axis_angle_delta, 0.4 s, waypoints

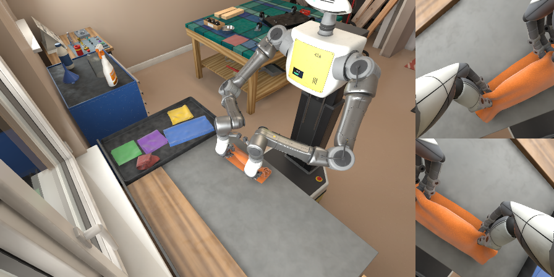R 577 -53 51, -62 -7 -78, 78 9 -62, 5, tips 16 36 135, 24 58 136, 7 55 137, -11 52 132. L 555 118 51, -62 -7 -78, -78 -9 62, 7, tips 16 -34 136, 27 -58 136, 7 -58 135, -11 -52 131. Base. Camera 1135 614 1061, -37 -59 -72, -81 59 -7

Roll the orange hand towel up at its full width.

right position: 1.4 0.2 -0.2; rotation: -0.23 0.97 -0.03 1.3; gripper: 0.0; thumb: 0.2 1.9 -0.6; index: -0.1 -0.7 -0.3; middle: 0.0 -0.6 -0.3; ring: 0.0 0.0 0.0
left position: 1.3 0.2 -0.2; rotation: -0.02 1.00 -0.04 1.4; gripper: 0.0; thumb: 0.2 -2.0 -0.6; index: -0.3 1.0 -0.4; middle: 0.0 0.5 -0.2; ring: 0.0 0.1 0.0
base: 0.0 0.0 0.0
